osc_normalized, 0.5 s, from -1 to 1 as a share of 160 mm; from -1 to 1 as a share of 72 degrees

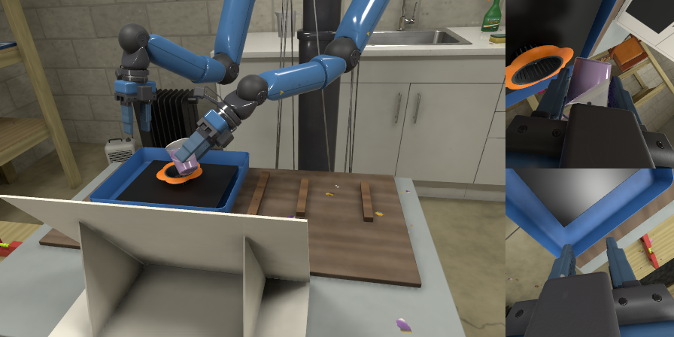R 503 -456 942, 21 -9 -97, 89 -40 23, 43. L 618 -275 921, 55 -63 -55, 77 12 63, 54. Base. Camera 1291 47 1297, -84 -21 -49, -20 98 -6

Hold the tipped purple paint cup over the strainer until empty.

[0.000, 0.000, 0.000, 0.000, 0.000, 0.000, 0.08, -0.005, 0.004, 0.000, 0.140, -0.149, 0.005, -0.08, 0.000, 0.000, 0.000]
